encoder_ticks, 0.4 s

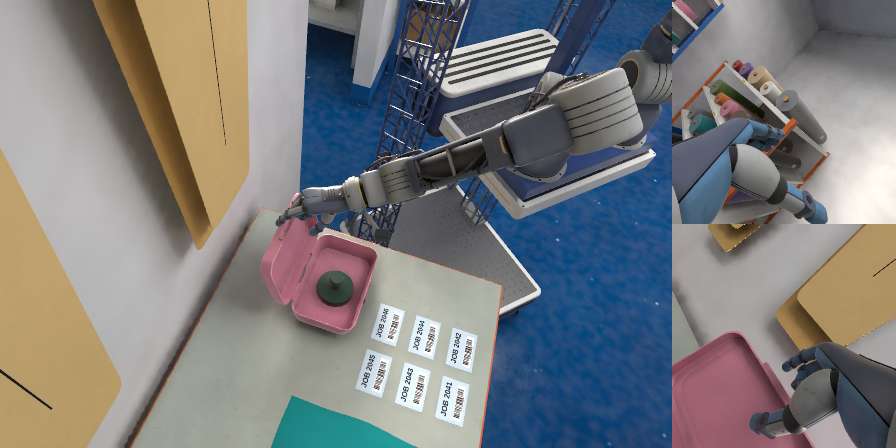R joints 47 51 -49 118 10 -33 35, 188 -729 185, -17 -48 -86, -29 -82 50, 41, tips 12 3 104, 12 76 105, 6 37 63, -8 34 55. L joints -23 -2 -1 127 0 -47 90, 670 -81 566, 51 -85 15, -84 -53 -11, 81, tips 13 10 103, 18 -89 104, 3 -89 105, -11 -90 102. Torso joints 631. Camera 669 -968 953, -48 33 -81, 45 89 9
2583,2626,1486,3389,2163,1668,2442,41,12,3,104,12,76,105,6,37,63,-8,34,55,1792,2029,2037,3498,2049,1518,3069,81,13,10,103,18,-89,104,3,-89,105,-11,-90,102,631

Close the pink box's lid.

2598,2651,1502,3383,2166,1647,2449,41,12,3,104,12,76,105,6,37,63,-8,34,55,1792,2029,2037,3498,2048,1518,3070,81,13,10,103,18,-89,104,3,-89,105,-11,-90,102,631
